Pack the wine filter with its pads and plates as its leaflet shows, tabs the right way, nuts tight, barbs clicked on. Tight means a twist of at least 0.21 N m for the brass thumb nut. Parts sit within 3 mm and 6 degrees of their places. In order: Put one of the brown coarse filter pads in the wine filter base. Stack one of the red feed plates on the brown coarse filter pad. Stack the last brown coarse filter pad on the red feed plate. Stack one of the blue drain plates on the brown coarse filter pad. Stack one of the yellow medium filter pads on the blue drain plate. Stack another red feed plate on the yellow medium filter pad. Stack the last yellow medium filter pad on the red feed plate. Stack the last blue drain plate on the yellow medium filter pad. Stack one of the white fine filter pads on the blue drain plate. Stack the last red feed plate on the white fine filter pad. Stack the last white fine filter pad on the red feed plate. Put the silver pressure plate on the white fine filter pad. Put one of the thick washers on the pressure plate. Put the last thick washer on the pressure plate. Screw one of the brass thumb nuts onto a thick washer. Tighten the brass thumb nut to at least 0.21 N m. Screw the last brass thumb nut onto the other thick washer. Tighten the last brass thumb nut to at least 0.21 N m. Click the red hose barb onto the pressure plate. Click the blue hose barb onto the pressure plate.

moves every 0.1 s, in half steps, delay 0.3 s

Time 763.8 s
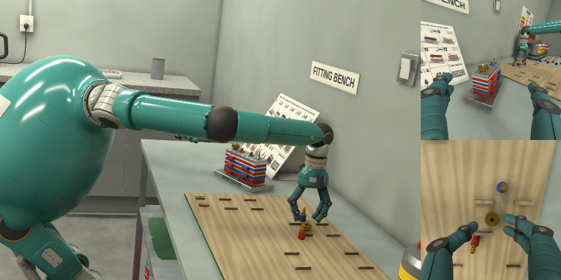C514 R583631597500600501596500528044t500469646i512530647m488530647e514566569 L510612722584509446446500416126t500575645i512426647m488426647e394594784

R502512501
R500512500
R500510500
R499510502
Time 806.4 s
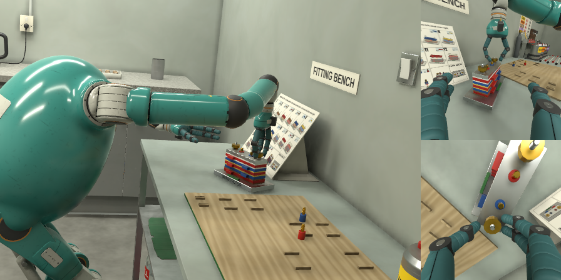C514 R555612686500600500542500591035t500473645i512526647m488526647e524566620 L510612722584509446446500416126t500575645i512426647m488426647e394594784

hold
Rt500505500i500494500m500494500
Rt500501500i500499500m500498500
Rt500502499i500497499m500497499
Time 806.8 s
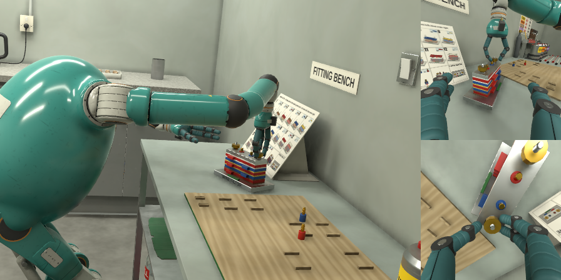C514 R555612686500600500541500591028t500477645i512522647m488522647e524566620 L510612722584509446446500416126t500575645i512426647m488426647e394594784

Rt500505498i500495498m500495498
Rt500507497i500494497m500493497
R500500500500504500500i500494498
R498500499500540500500t500507498i500493498m500492498
R498500499500582500500m500493498
R498500499500604500500t500507498m500492498
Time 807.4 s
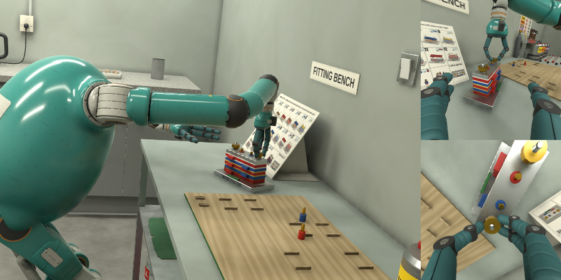C514 R556612687500600500541500591022t500480644i512519646m488519646e524566620 L510612722584509446446500416126t500575645i512426647m488426647e394594784

R500500500500610500500t500507498i500493498e500500500
R500500500500610500500
R500500500500610500500
R500500500500610500500
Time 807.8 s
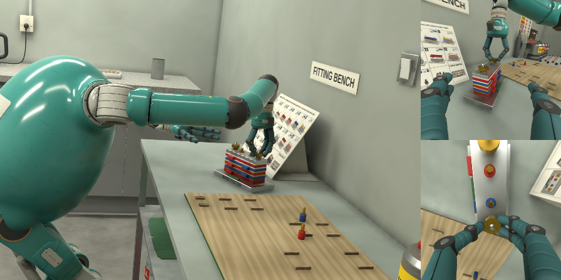C514 R555612687500600500585500552021t500481644i512519646m488519647e524567620 L510612722584509446446500416126t500575645i512426647m488426647e394594784

R500500500500604500500t500506498i500494498m500494498e499500502
R500500500500568500500t500502499i500498499m500498499
R500500500500526500500t500499500i500501500m500501500
Rt500498500i500502500m500502500
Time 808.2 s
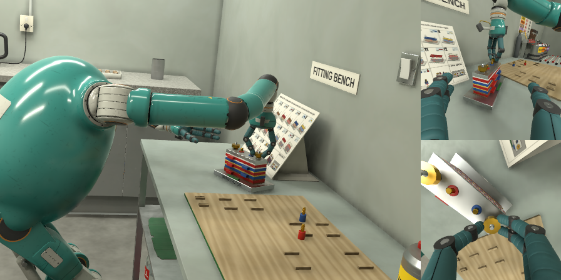C514 R555612687500600500597500474021t500480645i512519646m488519647e524568621 L510612722584509446446500416126t500575645i512426647m488426647e394594784

Rt500497500i500504500m500503500
R498500499500500500500t500496500i500504500m500505500
Rt500497500i500504500m500505500
R500500500t500498500i500503500
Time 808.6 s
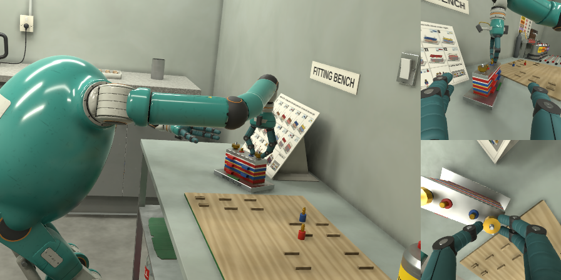C514 R555612687500600500589500455025t500478645i512520646m488520647e524568621 L510612722584509446446500416126t500575645i512426647m488426647e394594784

R502500501500496500500t500498500
R500500500500460500500
R498500499500418500500
R499500497500396500500
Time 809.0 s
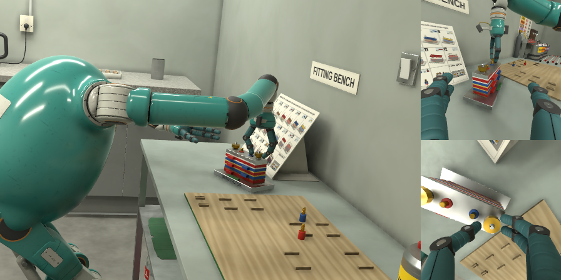C514 R555612687500600500589500454032t500475645i512524646m488525647e524568621 L510612722584509446446500416126t500575645i512426647m488426647e394594784

R501500498500390500500t500499501
R501500498500390500500e501492496
R501500498500392500500
R501498498500392500500
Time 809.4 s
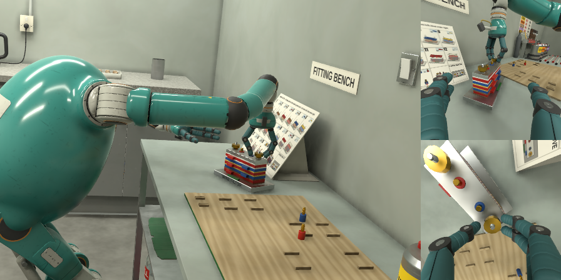C514 R555612687500600500599500513035t500474645i512525646m488526647e524568620 L510612722584509446446500416126t500575645i512426647m488426647e394594784

R502498501500396500500
R502500501500430500500
hold
hold
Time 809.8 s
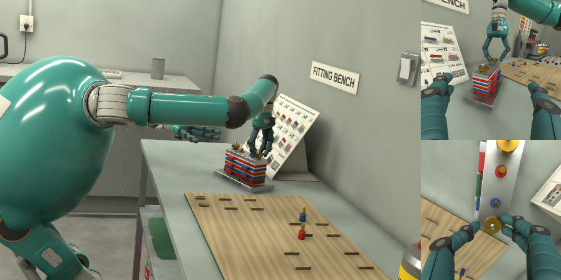C514 R555612686500600500559500581036t500473646i512525646m488526647e524567620 L510612722584509446446500416126t500575645i512426647m488426647e394594784

Rt500504500i500497500m500497500
Rt500506500i500496500m500495500
Rt500506500i500496500m500495500
Rt500506500i500496500m500495500
Ri500496500m500495500
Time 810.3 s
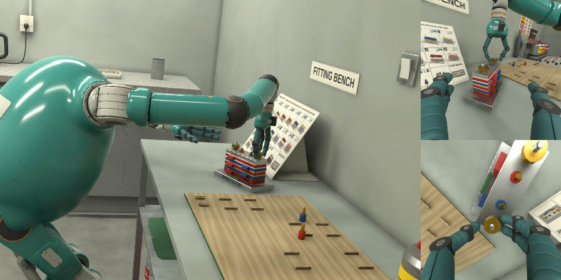C514 R556612686500600500541500591034t500473646i512525646m488525647e524567620 L510612722584509446446500416126t500575645i512426647m488426647e394594784

Rt500502499i500499500m500498499
Rt500506498i500497499m500496499
Rt500509496i500495498m500494497
R500500500500504500500t500510496i500494498m500493498
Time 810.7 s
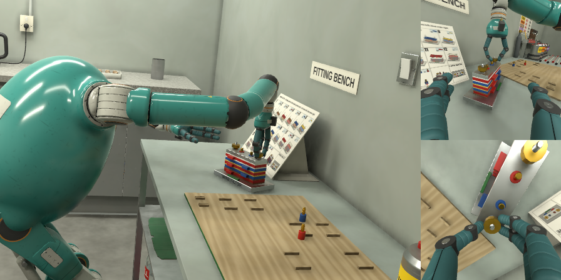C514 R556612687500600500541500591023t500480646i512520646m488520647e524567620 L510612722584509446446500416126t500575645i512426647m488426647e394594784

R500500500500540500500t500510497i500493498m500492498
R500498500500582500500e500496500
R499500502500604500500
R499500502500608500500
R499500502500610500500
R499500502500610500500e499500502
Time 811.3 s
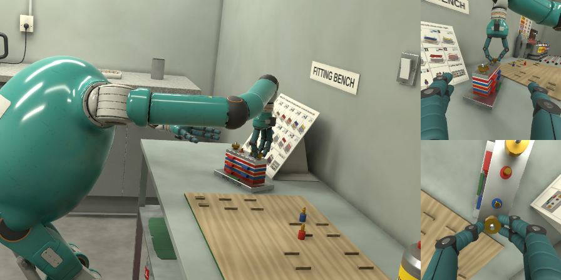C514 R555612687500600500566500575021t500481645i512519646m488520647e524567620 L510612722584509446446500416126t500575645i512426647m488426647e394594784

R500500500500608500500
R500500500500604500500
R500500500500570500500
hold
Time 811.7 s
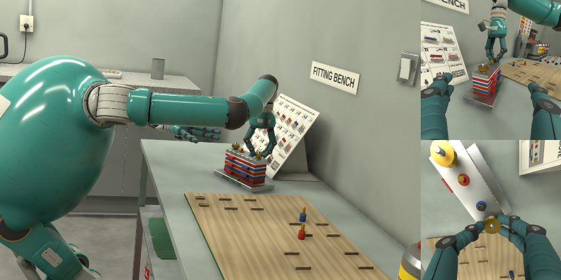C514 R555612687500600500600500503021t500481646i512519646m488519647e524567621 L510612722584509446446500416126t500575645i512426647m488426647e394594784

R500500500500504500500
hold
Rt500508497i500495499m500494498
Rt500503499i500498499m500498499
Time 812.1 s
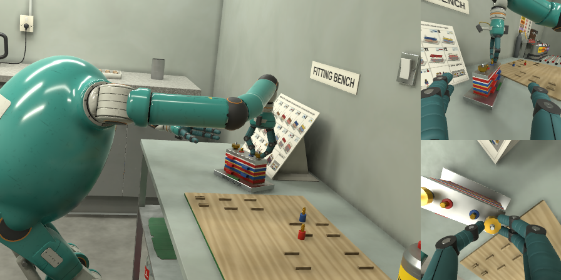C514 R555612687500600500589500454021t500481646i512519646m488519647e524568621 L510612722584509446446500416126t500575645i512426647m488426647e394594784

Rt500499500i500501500m500501500
Rt500498500i500502500m500502500
Rt500497500i500503500m500503500
Rt500496500i500504500m500504500
Rt500494500i500505500m500504500
Ri500503500
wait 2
